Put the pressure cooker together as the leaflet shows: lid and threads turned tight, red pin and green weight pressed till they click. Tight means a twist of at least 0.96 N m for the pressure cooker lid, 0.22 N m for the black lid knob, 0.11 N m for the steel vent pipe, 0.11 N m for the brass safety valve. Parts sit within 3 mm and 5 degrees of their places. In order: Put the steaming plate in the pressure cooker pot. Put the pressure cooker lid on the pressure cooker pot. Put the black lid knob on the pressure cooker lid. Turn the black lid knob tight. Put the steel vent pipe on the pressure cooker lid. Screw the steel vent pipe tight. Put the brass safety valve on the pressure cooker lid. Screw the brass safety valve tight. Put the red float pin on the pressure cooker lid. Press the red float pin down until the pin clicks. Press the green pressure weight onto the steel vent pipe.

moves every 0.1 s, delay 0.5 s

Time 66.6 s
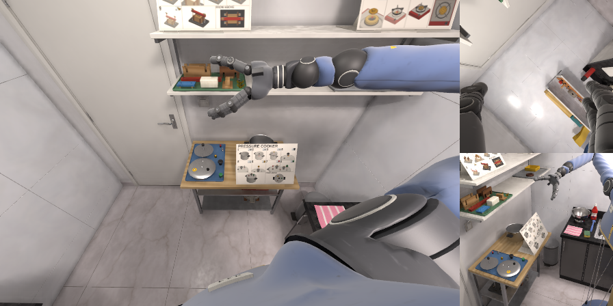C545 R487552372403517517497562422153t500408677i515590678m485590678e671524315 E474544

hold
hold
hold
hold
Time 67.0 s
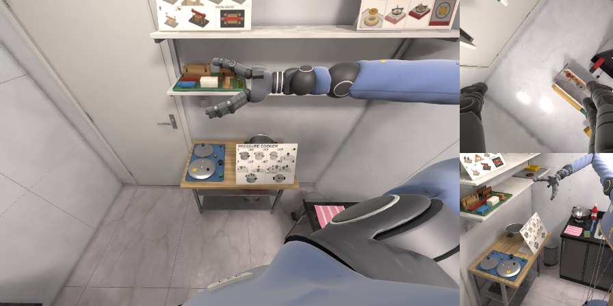C545 R487552373402512517493557418153t500408677i515590678m485590678e671529316 E474544

R497498497
R496497496
hold
hold
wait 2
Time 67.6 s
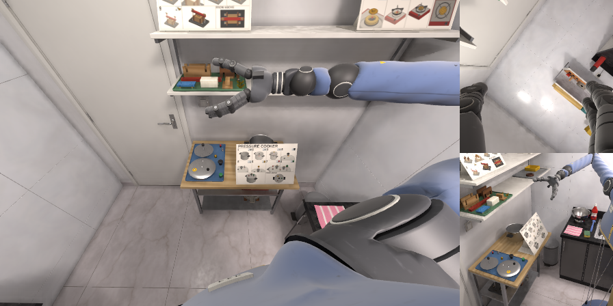C545 R487552373402511517493557418153t500408677i515590678m485590678e671529316 E474544

R498499499499501500500
R498500500498501501500
R498500501496501501500
R498500503494502501500
R498501505493503502500
R498502506491503503500
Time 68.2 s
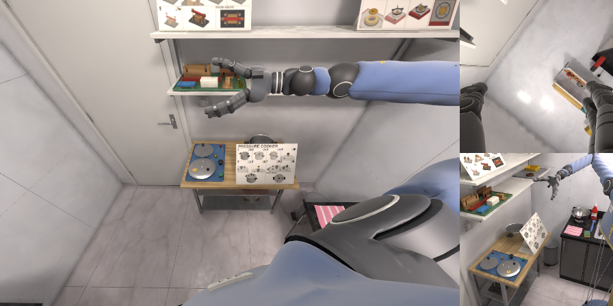C545 R487552373402512518492557418153t500408677i515590678m485590678e671529316 E474544

R499503507489503504500
R499504508488504504500e502509500
R498504509487505505500e500510502
R498504510485505505500e501511502
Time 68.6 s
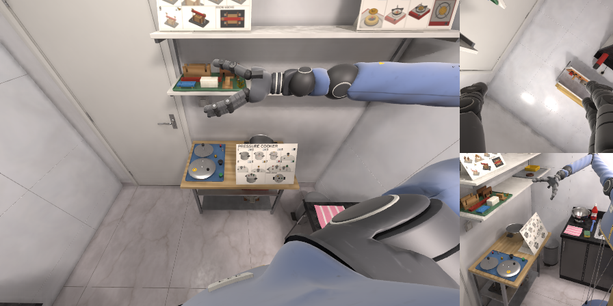C545 R487552375402511519489550414153t500408677i515590678m485590678e671531317 E474544

R499506511483505506500
R498507512482505507500
R498509513480506507500
R498509514479506507500
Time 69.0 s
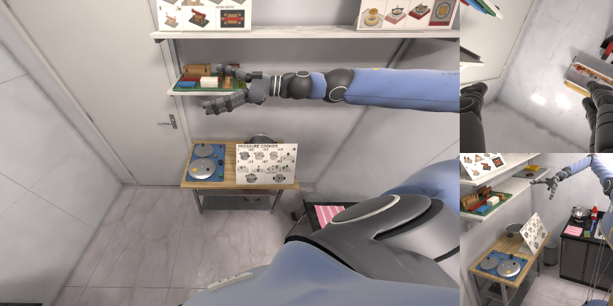C545 R487554379403508523481533408153t500408677i515590678m485590678e672537319 E474544

R499510514478507508500
R498512514477507509500
R498513515476507510500
R498513515476507511500
